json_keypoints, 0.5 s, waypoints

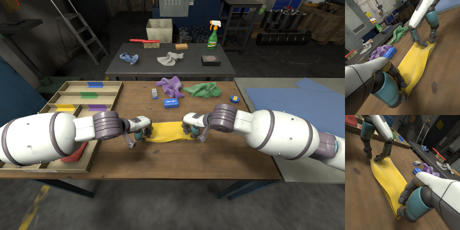R 563 -90 828, 0 0 -100, 79 61 0, 11, tips 21 42 153, 30 71 154, 6 74 154. L 542 139 830, 0 0 -100, -86 52 0, 12, tips 21 -41 153, 30 -73 154, 6 -74 154. Base. Head 0 50. Camera 204 0 1409, 64 0 -77, 0 -100 0
{"right": {"points": [563.5, -90.5, 948.1, 551.0, -99.8, 828.1, 575.1, -81.0, 828.0], "thumb": [21.3, 41.8, 153.2], "index": [29.7, 71.0, 153.5], "middle": [6.2, 74.5, 154.3]}, "left": {"points": [541.7, 139.2, 949.7, 528.1, 147.1, 829.7, 555.4, 130.6, 829.8], "thumb": [21.2, -41.1, 153.0], "index": [29.6, -73.4, 153.9], "middle": [5.9, -73.5, 153.8]}, "base": [0.0, 0.0, 0.000], "head": [0.001, 0.879]}

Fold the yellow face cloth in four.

{"right": {"points": [563.8, -90.1, 946.7, 542.6, -106.1, 826.8, 583.7, -74.0, 826.6], "thumb": [21.4, 32.3, 153.9], "index": [30.0, 88.3, 155.3], "middle": [5.7, 82.5, 154.5]}, "left": {"points": [542.3, 139.2, 949.2, 521.6, 151.5, 829.1, 563.1, 126.3, 829.2], "thumb": [21.2, -34.3, 153.5], "index": [29.7, -86.2, 155.0], "middle": [5.8, -81.7, 154.6]}, "base": [0.1, 0.0, 0.000], "head": [-0.001, 0.878]}
